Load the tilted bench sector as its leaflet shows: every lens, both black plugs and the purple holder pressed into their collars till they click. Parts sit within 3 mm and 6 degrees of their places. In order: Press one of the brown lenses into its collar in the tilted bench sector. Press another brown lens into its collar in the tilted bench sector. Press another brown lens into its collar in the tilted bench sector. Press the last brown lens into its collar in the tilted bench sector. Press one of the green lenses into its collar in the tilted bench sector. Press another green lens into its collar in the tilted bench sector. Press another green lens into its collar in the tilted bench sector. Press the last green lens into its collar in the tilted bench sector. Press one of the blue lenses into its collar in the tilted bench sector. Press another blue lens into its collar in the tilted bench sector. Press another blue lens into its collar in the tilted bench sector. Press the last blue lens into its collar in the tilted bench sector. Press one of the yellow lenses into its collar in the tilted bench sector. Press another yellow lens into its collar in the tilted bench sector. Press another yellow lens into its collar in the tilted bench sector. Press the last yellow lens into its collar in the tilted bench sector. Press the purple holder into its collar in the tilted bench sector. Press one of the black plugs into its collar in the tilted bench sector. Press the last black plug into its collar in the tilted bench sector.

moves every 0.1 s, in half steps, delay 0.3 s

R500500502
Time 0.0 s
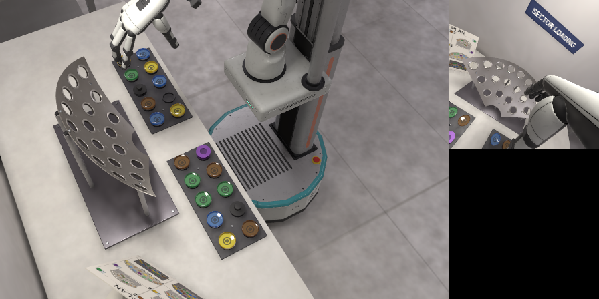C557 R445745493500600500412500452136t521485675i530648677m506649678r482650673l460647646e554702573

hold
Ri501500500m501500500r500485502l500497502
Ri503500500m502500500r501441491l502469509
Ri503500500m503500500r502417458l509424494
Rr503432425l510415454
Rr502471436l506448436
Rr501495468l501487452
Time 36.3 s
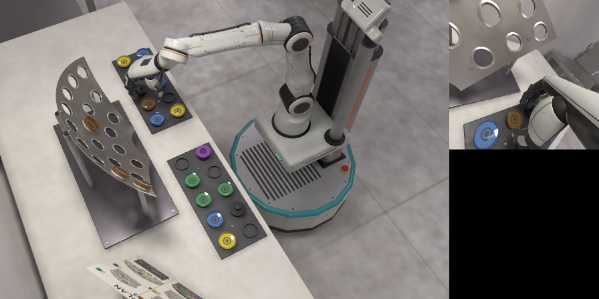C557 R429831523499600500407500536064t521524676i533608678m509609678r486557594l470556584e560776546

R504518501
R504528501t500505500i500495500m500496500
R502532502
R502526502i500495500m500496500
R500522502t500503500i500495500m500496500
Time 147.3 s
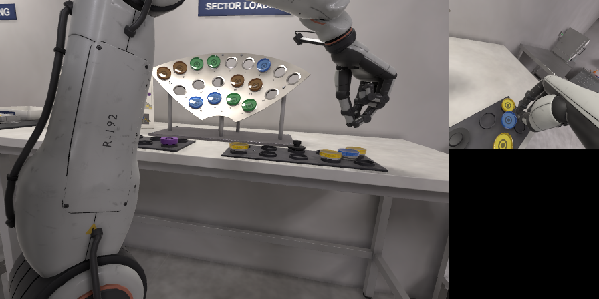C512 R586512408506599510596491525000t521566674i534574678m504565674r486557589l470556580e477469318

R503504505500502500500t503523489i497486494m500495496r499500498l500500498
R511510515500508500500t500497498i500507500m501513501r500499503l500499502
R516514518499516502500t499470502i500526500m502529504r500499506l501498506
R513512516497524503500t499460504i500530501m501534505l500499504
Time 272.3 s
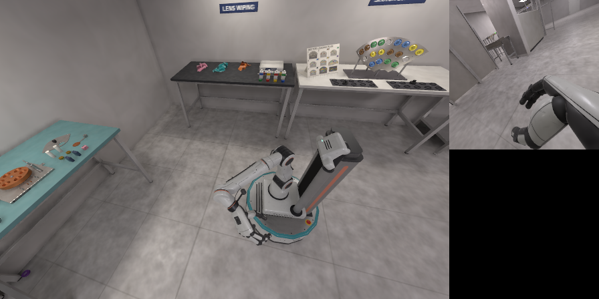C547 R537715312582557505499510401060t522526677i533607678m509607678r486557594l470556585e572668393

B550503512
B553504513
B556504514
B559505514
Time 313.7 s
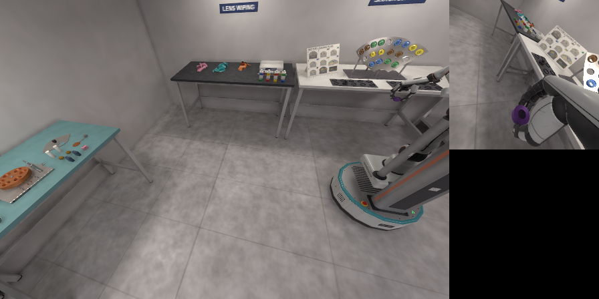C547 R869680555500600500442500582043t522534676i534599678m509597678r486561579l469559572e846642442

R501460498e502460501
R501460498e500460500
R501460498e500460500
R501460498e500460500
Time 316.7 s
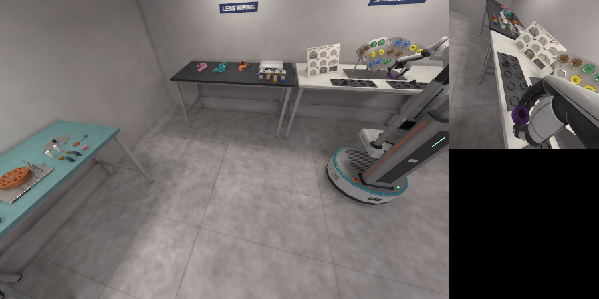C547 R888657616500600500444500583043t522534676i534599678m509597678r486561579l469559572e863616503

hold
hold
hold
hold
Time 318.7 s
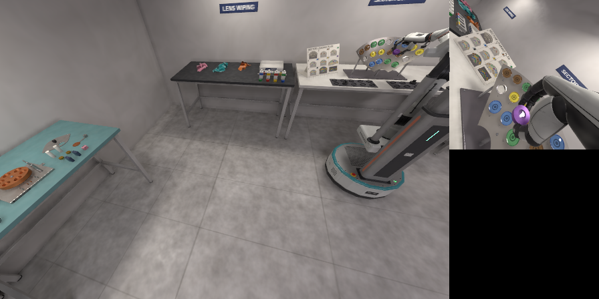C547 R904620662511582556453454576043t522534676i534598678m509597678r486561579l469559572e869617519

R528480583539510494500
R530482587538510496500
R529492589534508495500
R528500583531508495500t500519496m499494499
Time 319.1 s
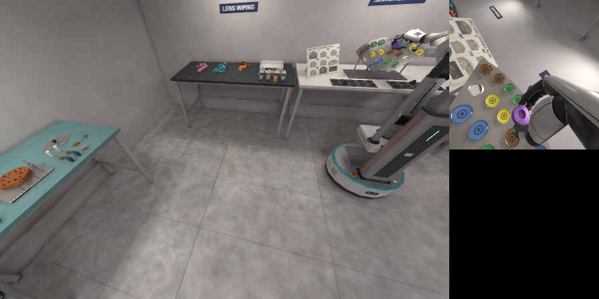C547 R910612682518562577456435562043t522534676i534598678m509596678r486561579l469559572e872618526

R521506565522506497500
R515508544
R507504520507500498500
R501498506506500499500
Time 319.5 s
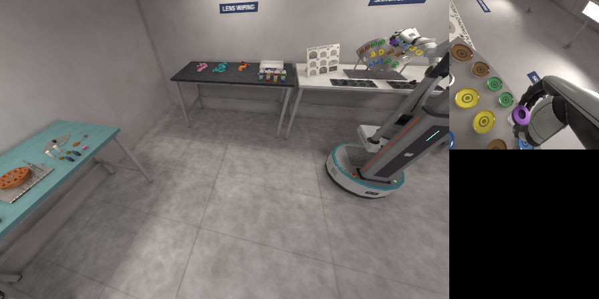C547 R916610699523545586457425550043t521534676i534598678m509596678r486561579l469559572e876620535

hold
hold
hold
hold
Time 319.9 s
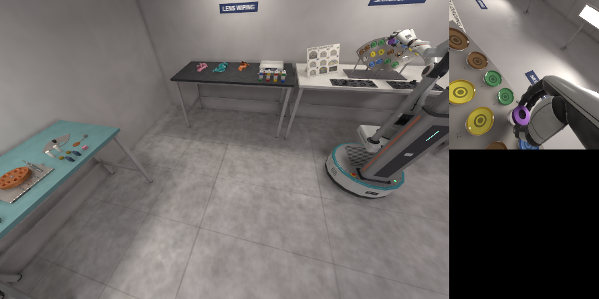C547 R918611706524540588457423547043t520534676i534598678m508597678r486561579l469559572e878622541

R500498497
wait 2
R501500506t503519496m500493498
R503502512
R502504514502498501500
R502502511
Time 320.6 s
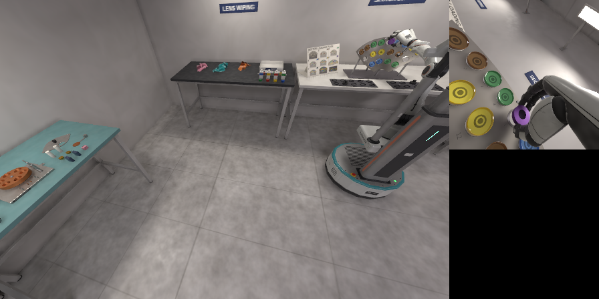C547 R918611706524540589457422546043t520534676i534598678m508597678r486561579l469559572e878622541

R503502510
R502502507
R500500503
R502498501501500498500
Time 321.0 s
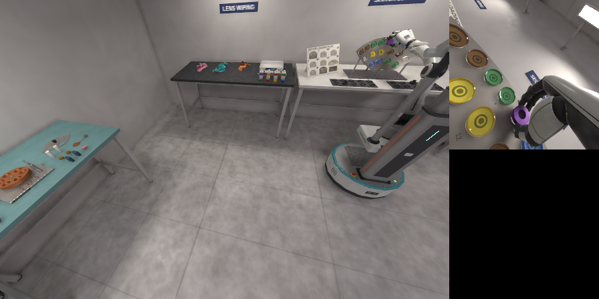C547 R918612709523539589457422546043t521534676i534598678m508596678r486561579l469559572e879623544

hold
hold
hold
R498500499t500510499i499494499m500497499
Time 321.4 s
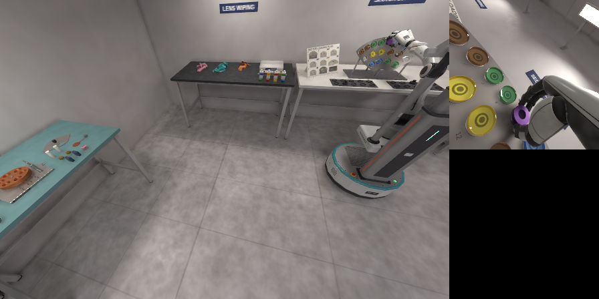C547 R918613711523539589457422545043t522534676i534598678m508596678r486561579l469559572e880624545

Rt499500500i500499500m500499500
R500498497t500499500i500501500m500501500
Rt501499500i500502500m500502500
Rt501499500i500502500m500503500
Rt501498500i500503500m500503500
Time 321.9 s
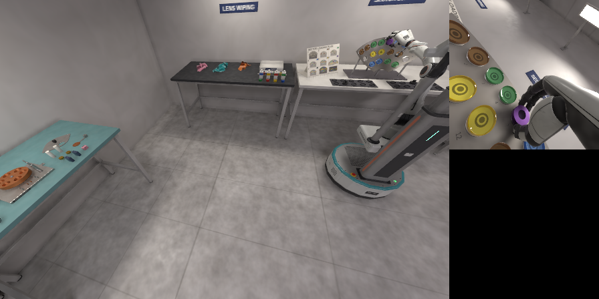C547 R918613711523539589457422545045t521532677i534599679m508597679r486561579l469559572e880624545

Rt500494500i500504500m500507500r500498505l501498505
Rt500494500l500498504
Rt500495500r500498510l501497508
Rt500496500m500500499r500498507l501499504
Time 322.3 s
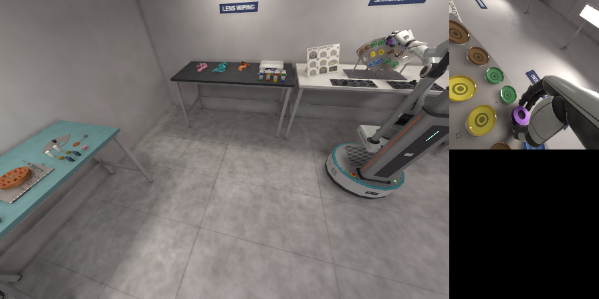C547 R918613710523539589457422545050t521531677i534602679m508600679r486561579l469559572e880624545

R498498496498502499500r500500505
R498496493497502500500t500505500i500493499m501495499r500499505l501499505
Rt500506500m501495500
Ri500494499
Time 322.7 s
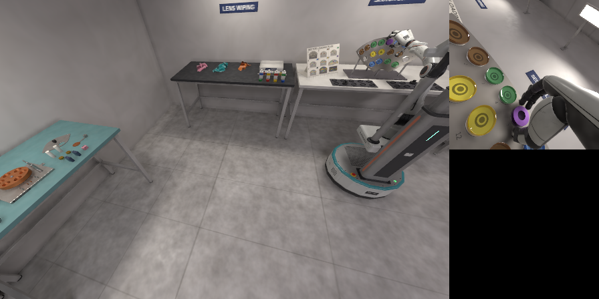C547 R918613710524540589457423546059t521525677i534605679m508605678r486558590l470556580e880624545

Rt500505500i500495500m500496500
Ri500501500m500495500
Rt500499500
Rt500504499i499497499m500499499
Rt501516497i499491499m499494498r500501497l500501498
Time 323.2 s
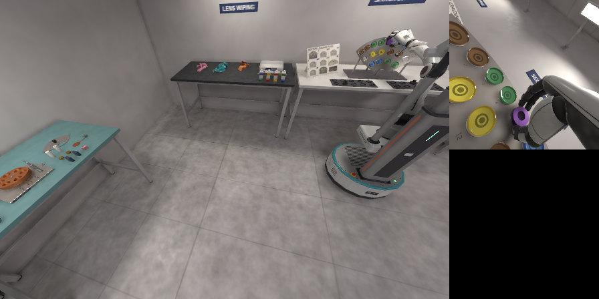C547 R918613710524540588457423547047t521531677i534598678m509599678r486557594l470555584e879623544

Rt502527493i498486497m499489496r500500496l501500496
Rt503530492i498485496m499487495r500500496l501501496
Rt502530492i498484496m500486495r500500496l501501496
Rr500500496l501501496
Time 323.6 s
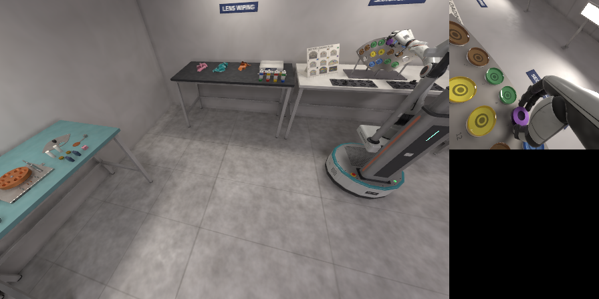C547 R918613710524540588457423547043t521533676i534598678m509597678r486557592l470556582e879623544

Rr500500496
Rr500501496l500501497
Rr500501496l500501497
R501498498
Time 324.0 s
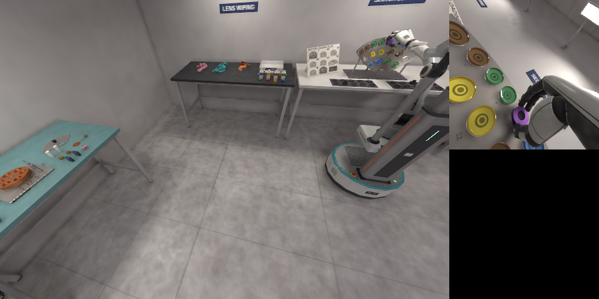C547 R918613710524540588457423547042t521534676i534597678m509597677r486557587l471557578e879623544

R502498501r499501497l500501497
R502500504
R502502504
R502502504r500502498l500501499
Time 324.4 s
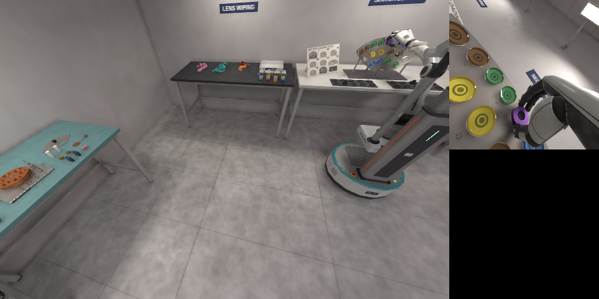C547 R918613710524540588457423547042t521534676i534597678m509597677r486558583l470558574e879623544

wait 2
R502500501t501518496i499491498m500492498
R501498498t500503500i500498500m500499500r500499500
Rt500499500i500501500m500501500
Rt500499500i500502500m500501500
Rt500499500i500502500m500502500
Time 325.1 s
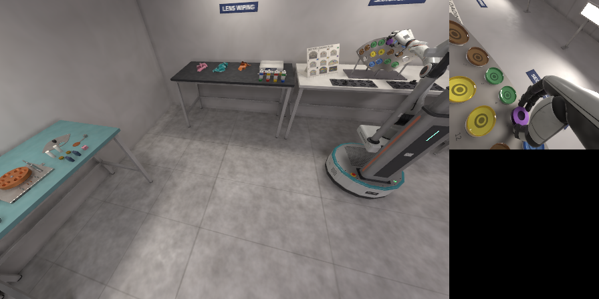C547 R918612710524540588457423547043t521532676i534597678m509597678r486560580l469559572e880624545

Rt500498500i500502500m500503500
Rt500497500i499504500m500504500
Ri500503500
Rt500499500i500503500m500503500r500498503l500500503
R498496493t500499500i500503500m500504500r500498509l500499505
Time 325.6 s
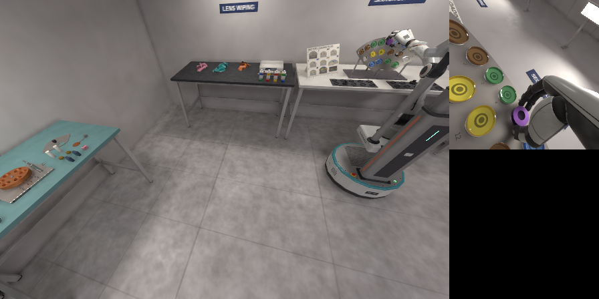C547 R918613711524540588457423547051t521529677i534601678m509601678r486559580l469559572e880624545

R492490477t500498500i500504500m500505500r500500507l501497508
R481484459496498499500t500505500i500496500m500496500r500500510l501496510
R460484440489496502500i500494500m500492500
R443492433483496502500m500490500
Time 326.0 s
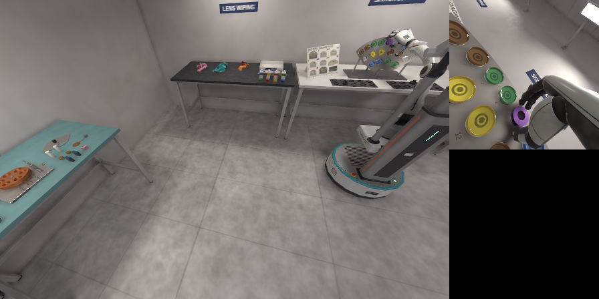C547 R918612709524540588457423547057t521527677i534606678m509606678r486557587l469558578e879623543

R429502435480496503500t500504500i500495500m500495500
R422514440476496502500t500504500i500495500m500497500
R419520445473494503500t500504500
R418522446473492503500i499498500m500498500
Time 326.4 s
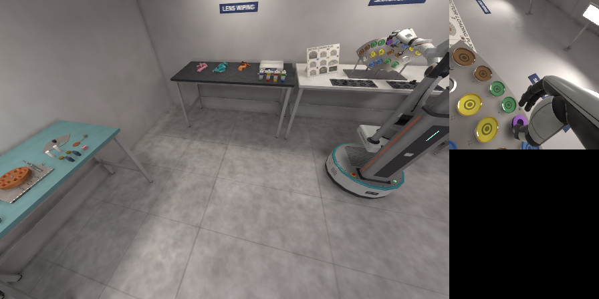C547 R908611697522547585457426552044t521533677i534600678m509597678r486557594l469555585e874619533

R417526451472492504500t501508498i499496499m500496499r499501497l501501497
R416528455472494504500t500501500i499500500m500501500r499500500l501500500
R417530458470494503500i500501500r500500501
R417532458469492505500
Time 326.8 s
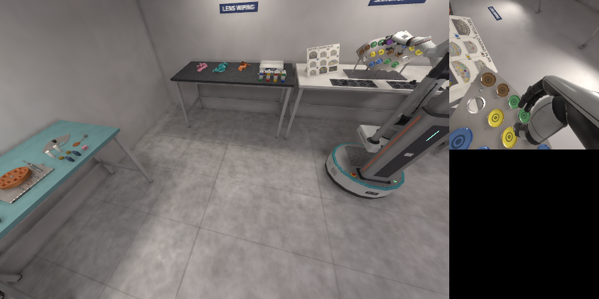C547 R890616685517562576455436562036t521537677i534595678m509594678r486557594l470555585e868617521

R418534459469492505500
R417536461469492505500
R417536464470492503500
R418538466470492503500
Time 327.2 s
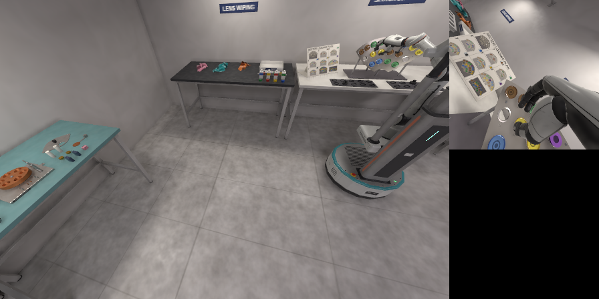C547 R869626674512579560453451574036t521538677i533595678m509596678r486557594l470555585e865616514

R418540466469492505500
R417544468469492505500
R418546469472492504500
R418550469472492504500
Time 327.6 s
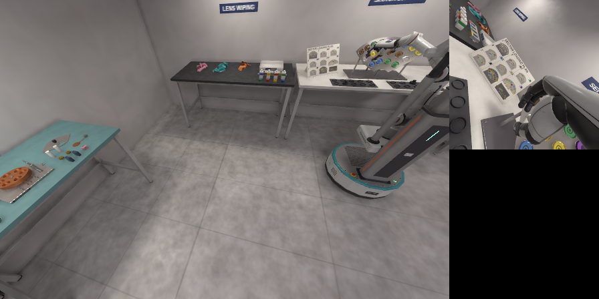C547 R853634666508589545451465580036t521538677i533595678m509596678r486557594l470555585e865616514

R420550470474492505500
R421552472475492504500
R423558473475492504500
R427560474478494503500
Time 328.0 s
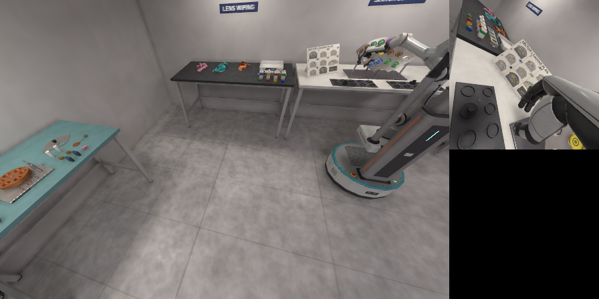C547 R834645659504597526447481583036t521538677i533595678m509596678r486557594l470555585e865617518

R437564478480496503500
R447566481482496504500
R467558488488496503500
R488540493
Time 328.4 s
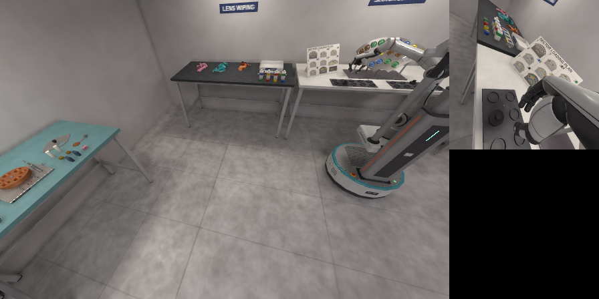C547 R816660651502600507444495582036t521538677i533595678m509596678r486557594l470555585e862617524

R498520496
R501504498
hold
hold
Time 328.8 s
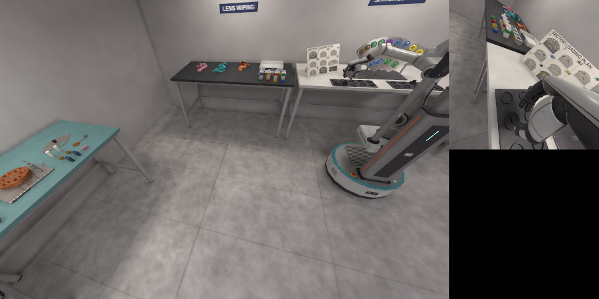C547 R811670650501600501442500582036t521538677i533595678m509596678r486557594l470555585e862617526

hold
hold
hold
R504496498
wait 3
R501512498
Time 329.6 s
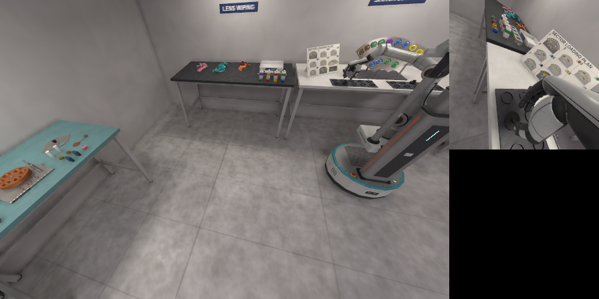C547 R811670650501600501442499582036t521538677i533595678m509596678r486557594l470555585e862617526

R500526497t500503500i500498500m500498500
R500532497499500502500t500505500i500496500m500496500
R501530498t500505500i500496500m500495500
R503524500t500504500i500495500m500495500
R501518498t500504500i500495500m500495500
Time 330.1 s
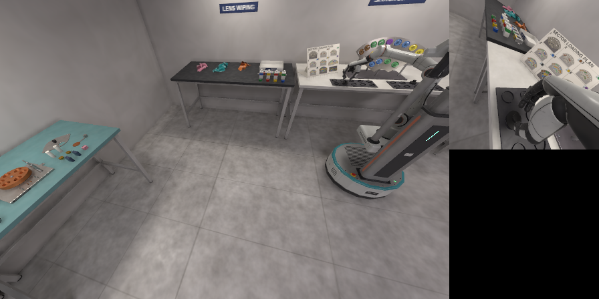C547 R811673650501600501442499582035t521538677i533595678m509595678r486557594l470555585e862617526

R501508498t500504500i500495500m500495500
Rt500504500i500495500m500495500
Rt500504500i500495500m500495500
Rt500499500i500498500m499500500
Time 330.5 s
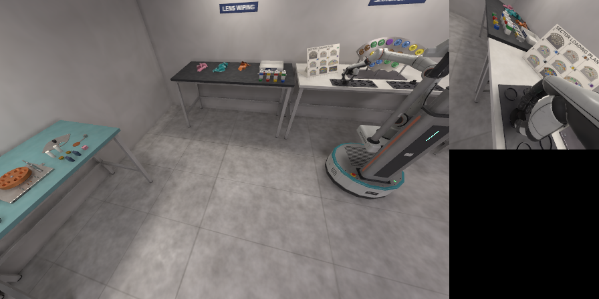C547 R811679650500600501442499582023t522544677i533588678m509589678r486557594l470555585e862617526

Rt500509497i499497498m499497498r500500498l500501498
Rt501519494i499493497m499493496r500500496l501500496
Rt502526491i498489496m500489495r500500496l501500496
Rt502524492r500500496l501501496
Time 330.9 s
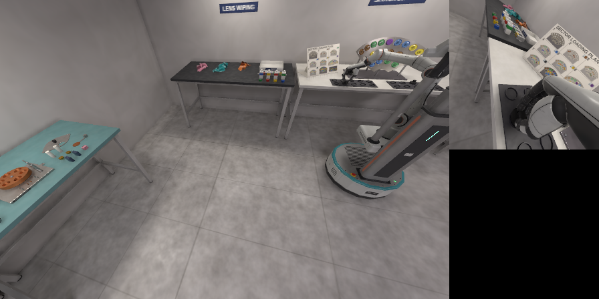C547 R811679650500600501442499582017t522546677i534584678m509585678r486557594l470555585e862617526

R501494498r500500496l501501496
R504476498503500500500r500500496
R510452500506500502500i498488496r500501496l500501497
R528430506514502505500r499501496l500501497
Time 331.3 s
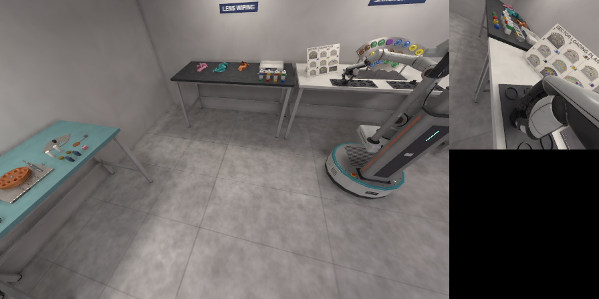C547 R811679650500600501442499582014t522549676i533584678m509584677r486557589l470556580e862617526

R549420514521506505500
R566420522527506507500r499501497l500501497
R574428525531506508500
R580436530534508508500
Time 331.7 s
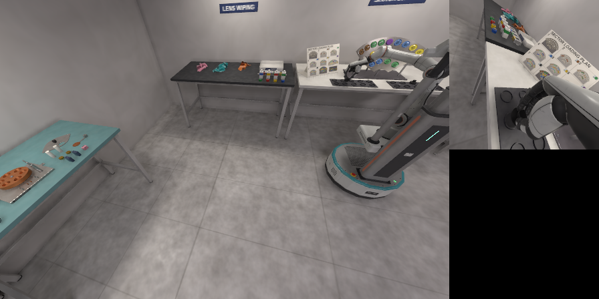C547 R813670651499600506443494582014t522549676i534584678m509584677r486558584l470557576e863617523

R583442532534508508500t503522492r500502498l500501499
R585448533536508509500
R585452536536508509500
R586458539536508509500
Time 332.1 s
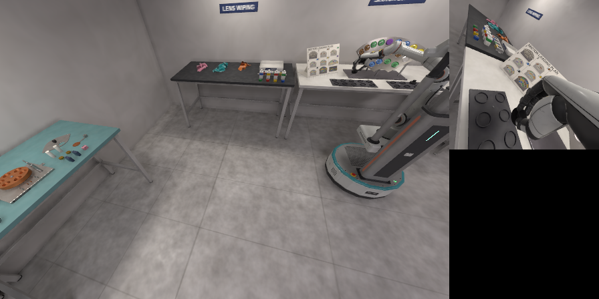C547 R829654658493596529448472581014t522549676i534584678m509584677r486558581l469558573e865616514

R586464542536510509500
R587466547534510508500
R586472552532508507500
R580484560530508507500
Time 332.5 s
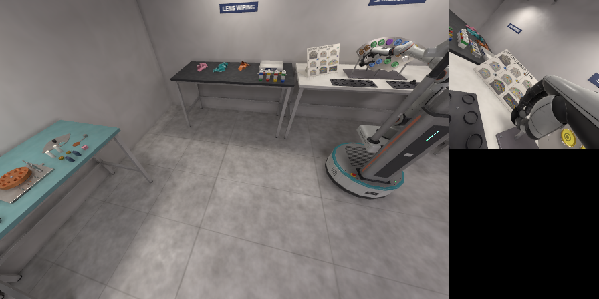C547 R846642667489584553455449573013t522549676i534584678m509584677r486560580l469559572e865616510

R571492562525506506500
R544506555519504504500
R522514541512504501500
R505512521
